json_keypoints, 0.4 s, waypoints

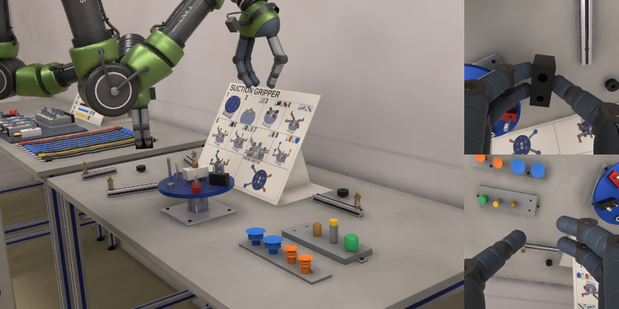R 426 -346 347, 0 0 -100, -26 96 0, 30, tips 0 -24 146, 12 23 147, -12 23 147. L 347 70 171, 1 -2 -100, 48 88 -1, 15, tips 0 17 145, 12 -15 147, -12 -16 147. Base. Camera -269 -1278 490, 53 81 -25, 83 -56 -5
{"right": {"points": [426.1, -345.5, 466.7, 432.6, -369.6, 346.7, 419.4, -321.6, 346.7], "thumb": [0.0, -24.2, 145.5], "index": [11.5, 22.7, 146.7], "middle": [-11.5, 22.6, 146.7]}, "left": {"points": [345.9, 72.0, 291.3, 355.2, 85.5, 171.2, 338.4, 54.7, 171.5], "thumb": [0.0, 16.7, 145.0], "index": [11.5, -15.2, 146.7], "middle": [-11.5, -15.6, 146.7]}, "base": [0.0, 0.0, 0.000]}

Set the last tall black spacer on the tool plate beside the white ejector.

{"right": {"points": [426.2, -345.8, 466.5, 432.6, -369.9, 346.5, 419.5, -321.8, 346.5], "thumb": [0.0, -24.3, 145.5], "index": [11.5, 22.8, 146.6], "middle": [-11.5, 22.7, 146.7]}, "left": {"points": [366.1, -36.5, 300.3, 371.2, -33.2, 180.1, 354.2, -43.8, 180.7], "thumb": [0.0, 6.0, 141.2], "index": [11.5, -6.3, 143.9], "middle": [-11.5, -7.5, 144.1]}, "base": [-0.1, -0.1, 0.000]}
